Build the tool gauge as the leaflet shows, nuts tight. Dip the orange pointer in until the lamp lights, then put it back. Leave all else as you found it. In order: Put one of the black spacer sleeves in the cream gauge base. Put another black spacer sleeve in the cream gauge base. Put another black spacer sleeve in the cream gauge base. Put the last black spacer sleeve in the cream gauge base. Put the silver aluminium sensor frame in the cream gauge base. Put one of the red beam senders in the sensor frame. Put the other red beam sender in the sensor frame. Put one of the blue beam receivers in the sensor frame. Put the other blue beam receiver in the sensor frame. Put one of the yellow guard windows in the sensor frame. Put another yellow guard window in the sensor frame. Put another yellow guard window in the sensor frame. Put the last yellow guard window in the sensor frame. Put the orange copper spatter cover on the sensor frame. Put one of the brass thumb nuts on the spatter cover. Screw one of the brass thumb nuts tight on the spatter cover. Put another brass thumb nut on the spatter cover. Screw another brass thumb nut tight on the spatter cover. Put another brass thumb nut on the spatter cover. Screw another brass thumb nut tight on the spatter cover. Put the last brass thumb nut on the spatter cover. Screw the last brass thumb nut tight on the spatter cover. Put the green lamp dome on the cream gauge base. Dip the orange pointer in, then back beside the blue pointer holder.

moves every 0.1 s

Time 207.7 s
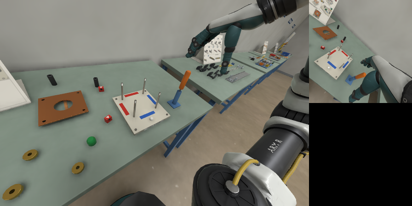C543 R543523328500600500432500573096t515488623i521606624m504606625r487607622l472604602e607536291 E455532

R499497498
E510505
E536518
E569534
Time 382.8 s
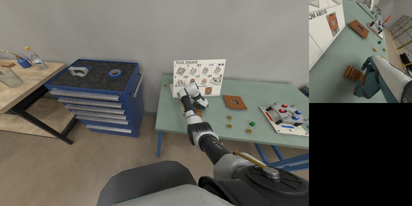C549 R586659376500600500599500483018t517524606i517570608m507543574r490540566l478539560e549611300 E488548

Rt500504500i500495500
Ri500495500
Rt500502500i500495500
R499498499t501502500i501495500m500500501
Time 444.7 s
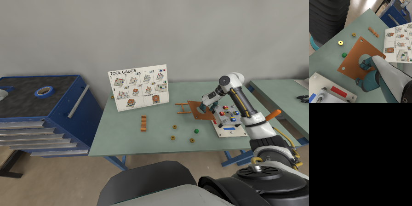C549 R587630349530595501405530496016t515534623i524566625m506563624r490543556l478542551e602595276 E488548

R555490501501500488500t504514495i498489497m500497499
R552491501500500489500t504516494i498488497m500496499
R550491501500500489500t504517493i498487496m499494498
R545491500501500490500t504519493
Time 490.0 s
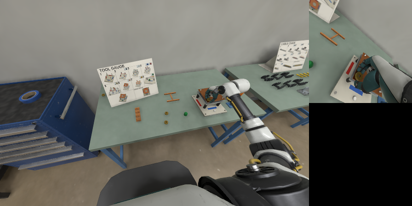C549 R597634376501600499480501598028t515525625i523568625m506568626r490541563l479539557e601598274 E488548

R500498500500457501500r500500502l500500502
R500498500500456501500r500500501l500500501
R499498500500457501500
R499498500500460501500
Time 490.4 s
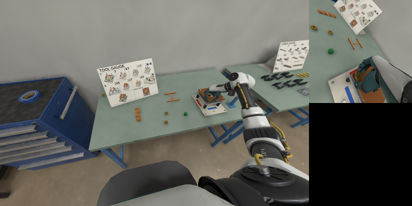C549 R598634376500600500428501569028t515525625i524569625m506568626r490540565l479539559e597594285 E488548

R498498499500462500500
R498497498500468500500
R497497498500481500500
hold
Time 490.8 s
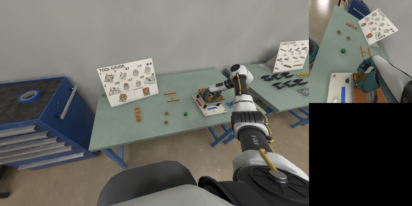C549 R597634376499600500405499532028t515525625i524569625m506568626r490540566l479539559e588588300 E488548

hold
hold
R500499498501501499500t500506500i500496500m501496500
R499500499501502499500t500507500i500495500m501494500
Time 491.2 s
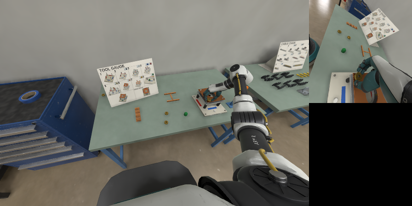C549 R598634376500600500406500533024t515527625i524567625m506566626r490540566l479539559e588588300 E488548

Rt500507500i500495500m500494500
R498499498500502500500t500503499i500499500m500498499
R499499498500503500500t501511497i500497499m500496498r500500499l500500499
R499499498500506500500t502519494i499493498m500493497r500500497l500500497
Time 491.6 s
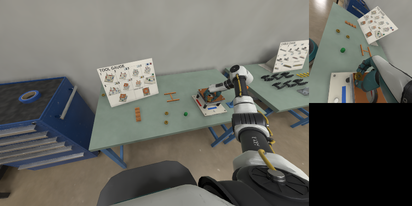C549 R598634376500600500407500536021t515528625i524565625m507564626r490540565l478539559e588589299 E488548

R500499499500518500500t502523492i499491497m499490496l501500497
R499499498500532500500r500500497
R499499498501539500500i498491497r500500497l501501498
R498499498501542500500l501501498
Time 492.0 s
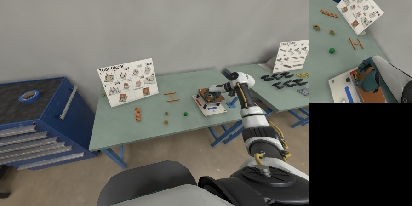C549 R598634376501600500426501567019t514530624i524564625m506564626r490540561l479540556e597594286 E488548

R498499499501544500500t503520493r500500497l500500498
R498498499501544500500l500500498
R498498500501544501500r500501497l500500498
R498498500501545500500
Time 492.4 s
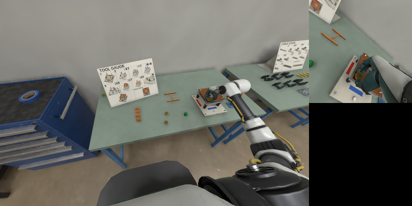C549 R598634376500600500485500599019t514530624i524564625m506564626r490541558l479540553e601598274 E488548

R498498500500547500500l500501498
R498499500500553500500
R499498500500557500500r499501499
R499498500500559499500
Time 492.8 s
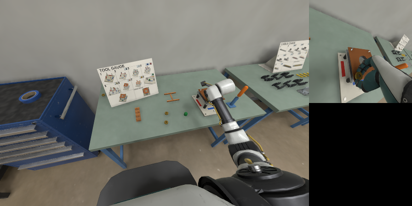C549 R598634376499600500547500588019t514530624i524565625m506564626r490542557l478541551e588610277 E488548

R499499500500560499500
R499498500500560499500
R500498500500560499500
R500498499499560499500
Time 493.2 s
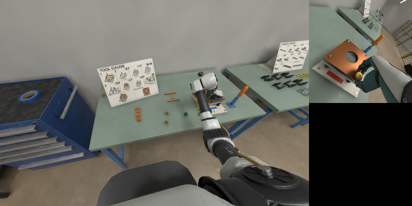C549 R598635376500600501599500515020t514529624i523564625m506564625r490542556l478541551e566613293 E488548

R499498499499546499500
R499498499499524499500
hold
hold
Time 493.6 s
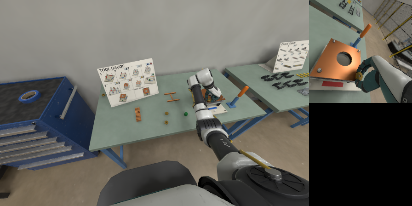C549 R598634376500600500599500484019t514529624i523564625m506564625r490542556l478541551e559606302 E488548

Rt504520494r500501499l500501500
R499497499500497500500t502510498i499496499m500495498
R499496499500491500500t499500500i500501500m500501500r500499500l500499500
R500497499500473500500t499498500i500502500m500502500r500499500l500499500
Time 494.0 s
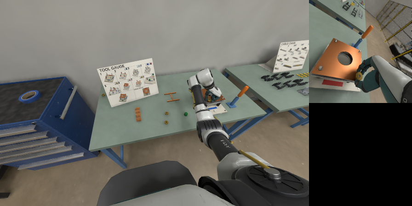C549 R598634376500600500600500493022t515528625i523566625m506565626r490542556l478541551e559607301 E488548

R500497499500454500500t499497500i500503500m500503500
R500497498500444500500
R499497498500441500500i500501500
R499498498500440500500i500499500
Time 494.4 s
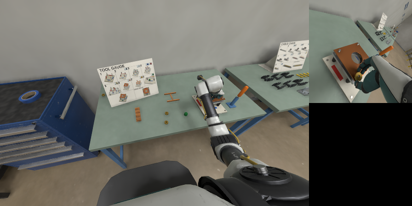C549 R598634376501600500576500565027t514525625i523568625m506567626r490542556l478541551e573614286 E488548

R498498499500440500500
R498498499500441500500m500501500r500500503l501499502
R498497499500442501500t501500500i500501500r500499503l501499505
R499497499500448501500l501499505
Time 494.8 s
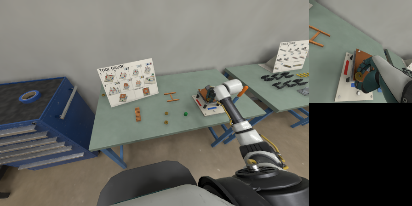C549 R597634376502600499514501599027t514525625i523567625m506568626r490541559l478540553e595605274 E488548

R499497500501453502500r500500502
R500498500500456501500r500500502l501499502
R500498500500456501500l501499502
R500498500500457501500r500500502l500500502
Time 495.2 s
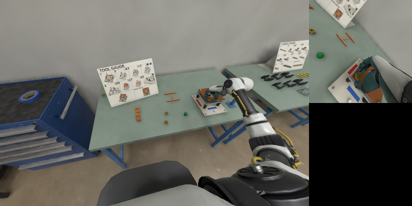C549 R598634376501600500445501584028t515525625i523568625m506568626r490541561l479539557e601596278 E488548

R499498500500458501500m501500500r500500502l500500502
R499497500500459500500r500500502
R499497499500460500500r500500502
R498498498500468500500r500500502
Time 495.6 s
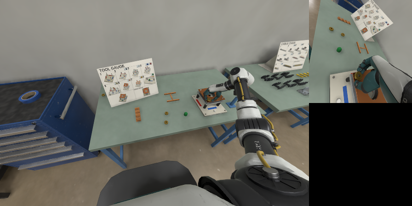C549 R598634376500600500409500542028t515525625i523568625m507568626r490541564l479539559e592592294 E488548

R497498498500482500500r500500502
hold
hold
hold
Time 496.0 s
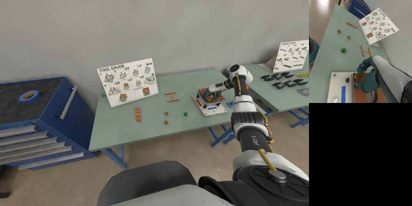C549 R598634376500600500406500533028t515525625i523568625m507568626r490540565l479539559e588589299 E488548

hold
hold
hold
R498498498
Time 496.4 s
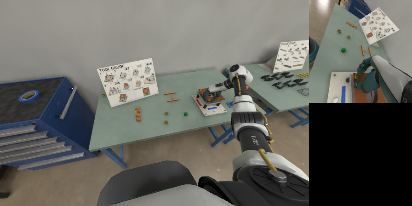C549 R598634376501600500406500533028t515525625i523568625m507568626r490540565l479539559e588589300 E488548

hold
hold
hold
Rt500506500i500496500m500494500
R498498498500501501500
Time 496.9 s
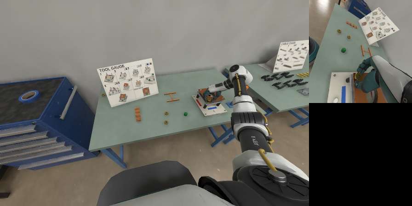C549 R597634376501600500406500533024t515526625i523566625m507565626r490540565l479539559e588589299 E488548

R498498498500502501500t500501500i500496500m500494500
R498498498500502500500i500495500m500499499
R499498498500503500500i500495500
R500498498500506500500t501507499i500499500m499496499
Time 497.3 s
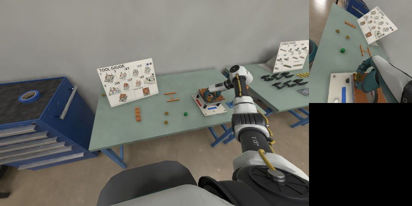C549 R597634376500600500407500537024t514525625i524563626m507564625r490540565l479539559e588589298 E488548

R500499498500519500500t502516496i499497498m499493498r500500498l500501499
R500499498500532499500t502519495i499494497m499491497r500500497l501500497
R499498498500539500500l501501497
R498498498501542500500t503518495i499491498m500490497r500500497
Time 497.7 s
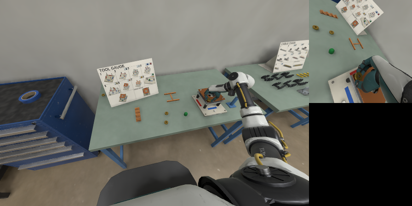C549 R597634376500600499432501573020t513528624i524563625m506563626r490540563l479539556e596594286 E488548

R498498498501543500500t504520494i498491497m500489496r500500497l501500498
R498498498501543500500t504521494i498490497m500489495l500500498
R498498499500543501500m500488495r500500497l500500498
R498498499500544501500l500500498
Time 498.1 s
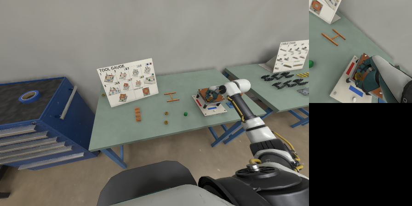C549 R597634376499600499485500599020t513528624i524563625m506563626r490540559l479540554e601598274 E488548

R498498499500548500500
R498498499500552499500r500501498l500501498
R498498499500557499500
R498498499500559499500
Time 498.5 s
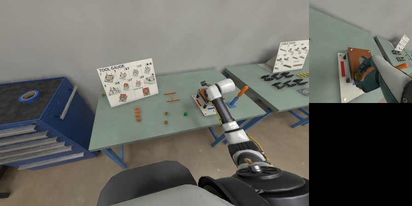C549 R597634376499600500556500583020t513528624i524563625m507563626r490541557l479541552e587610277 E488548

R498498499500560500500t505520494r500501499l500501499
R498498499499559500500
R498498499499560500500
R498498499499560499500r499501499
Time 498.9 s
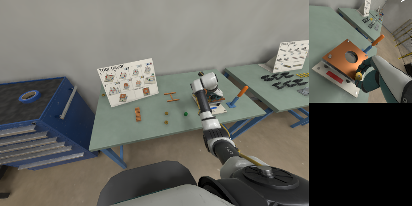C549 R598634376499600501599501515020t514528625i524563625m507563626r490542556l478541551e566612293 E488548

R497498499499545499500
R497498499499523499500
hold
R498498499499501500500
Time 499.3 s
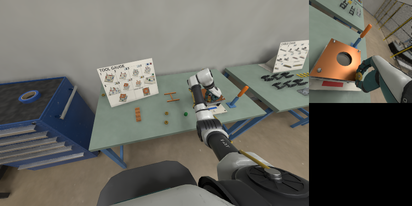C549 R598634376500600501599500485019t513528624i524563625m507563626r490543556l478541551e559606302 E488548

hold
hold
R498497499500498500500t504514496i498493498m499491497
R498496499500492500500t501504499i500498499m500497499
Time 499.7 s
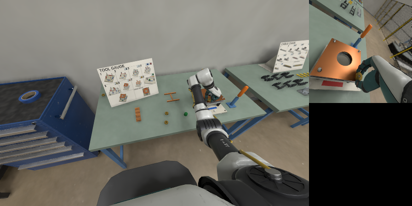C549 R598634376500600500599500487020t513528624i524563625m506564626r490543556l478541551e558606302 E488548

R498496499500475500500t500499500i500501500m500501500
R498497499500459500500t500497500i500503500m500503500
R499497499501450500500t500495500i500504500m500506499r500500501
R499498499500448500500t501496500i500504500r500497503l501498503
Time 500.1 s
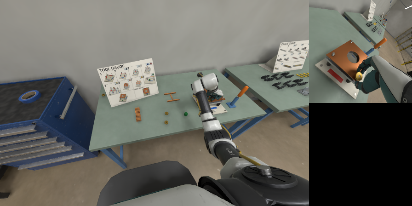C549 R598634376500600500590500543029t513524624i524568625m506569626r490542556l478541551e567613292 E488548

R499498498500448500500t501499500r500498506l501498505
R499498499500448501500t502500500i500501500m500500499r500499504l500499504
R499497499500448501500t501501500m500499500r500500503l500500502
R500497499501449501500r500500502l500500502
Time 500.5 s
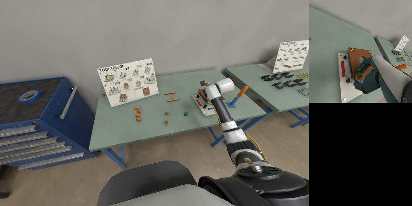C549 R597634376500600499539501592031t515524624i524569625m506570625r490540562l478540556e586611278 E488548

R499498498501450501500r500500502
R500498499501453501500r500500502
R500497500501468501500r500500502l501500502
R500497500501486501500r500500502
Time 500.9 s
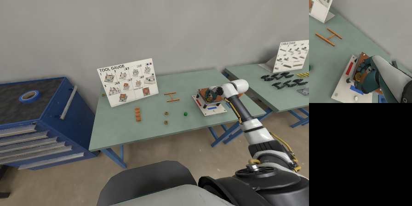C549 R597634376500600500485500599030t515524624i524569625m506570625r490540564l479539558e600600273 E488548

Rr500500502
R500498499500500500500l500500501
hold
Rt500505500i499495500m500495500
R501500500499501500500
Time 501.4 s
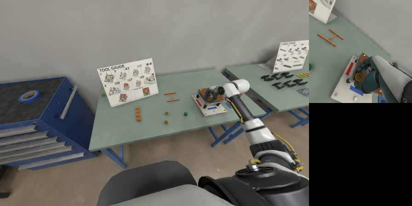C549 R597634376500600500484500599028t515525624i524568625m506568626r490540566l479539559e601599273 E488548

R501501500499502500500t500505500i500495500m500494500
Rt500500499i500495500m500499500
R500500500500502499500t501511497i499495499m500495498r500500499
R500500499500503499500t502525492i498490496m499489495r500500497l500500498
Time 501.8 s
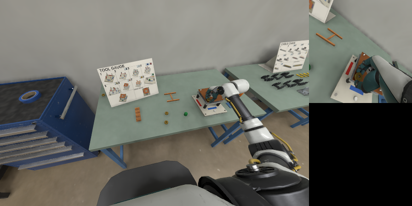C549 R598634377500600500486500599022t515527624i524564626m507565626r490540566l479539559e601599274 E488548

R500499499500509500500t504536485i497484493m499484492l501500497
R500499499500523500500t504536484m499484492r500500497
R500499500500535500500i498483494m499483493r500500497l501501498
R500499500500541499500t504535485m499483493l501501498
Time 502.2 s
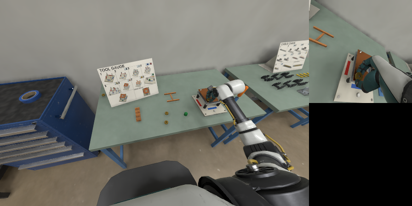C549 R598634376499600499514501599019t514530624i524563625m506564625r490540562l479540556e597604274 E488548

R500498500500536499500r500500497l500500498
R500498500500521499500t508534485m500483492l500500498
Rr500501497l500500498
hold
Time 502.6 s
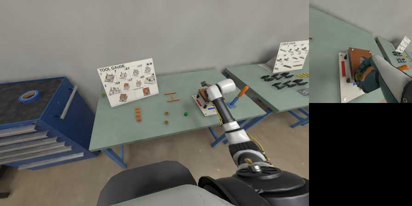C549 R598634376500600500545500589018t510530624i525561625m507564625r490540559l479540553e589610277 E488548

R501498499500501500500t512535485r500501498l500501498
hold
hold
R500499500500517499500t511535484r500501499l500501499
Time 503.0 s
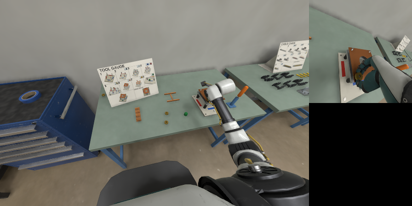C549 R598634376500600500545500589018t511530624i525561625m508564625r490541557l478541552e588610277 E488548

R500499500500532499500
R499498500500527500500
Rt513535484m497482492r499501499
hold
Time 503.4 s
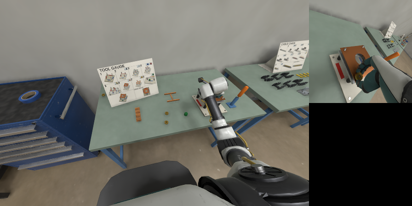C549 R598634376500600500570500571018t510530624i525561625m507564625r490542556l478542551e579613282 E488548

Rt515535484
hold
R500499499500510499500
R500499500500527499500i496484493m501484492
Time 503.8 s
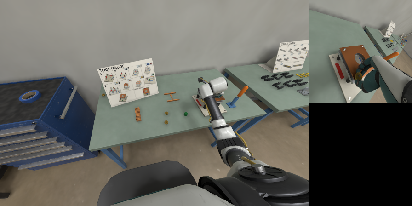C549 R598634376500600500573500568018t513530624i525562625m505562625r489543556l478542551e577614283 E488548

R499498500500530500500
R499498500500519500500
hold
Rt515536484
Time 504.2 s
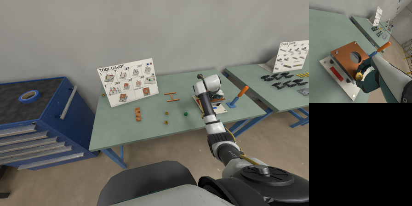C549 R598635376500600500589500546018t511530624i525561624m507564625r489543556l478542551e570614289 E488548

hold
R500498499500504500500t516536483i496484494
R500499499500518500500
R500499499500531500500
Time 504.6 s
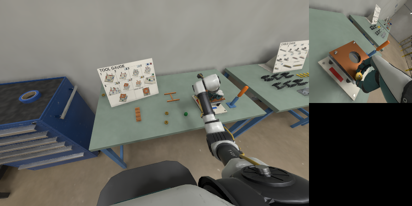C549 R598635376499600500592500538018t512530624i525562625m507564625r489543556l478542551e568613291 E488548

R499498500499526499500t517536483
R499498499499513499500
hold
Rt519537482i495483493m498481491
